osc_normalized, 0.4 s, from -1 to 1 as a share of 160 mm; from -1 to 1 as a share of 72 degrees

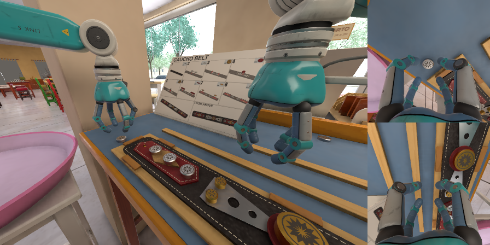R 366 -82 943, 0 0 -100, -27 96 0, 40, tips 0 -27 123, 27 0 123, 0 27 123, -27 0 123. L 461 272 909, 0 0 -100, 87 -49 0, 50, tips 0 31 123, 31 0 123, 0 -32 123, -32 0 123. Base. Camera 168 18 1058, 91 18 -38, 19 -98 0

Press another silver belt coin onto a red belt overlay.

[0.000, 0.000, 0.000, 0.000, 0.000, 0.000, 0.36, 0.000, 0.000, 0.000, 0.000, 0.000, 0.000, 0.000, 0.000, 0.000, 0.000, 0.000, 0.000, -0.040, -0.007, -0.217, 0.001, -0.006, -0.001, 0.42, 0.000, -0.052, 0.001, -0.046, 0.000, 0.000, 0.000, 0.046, 0.000, 0.053, 0.000, 0.002, 0.000, 0.000, 0.000]
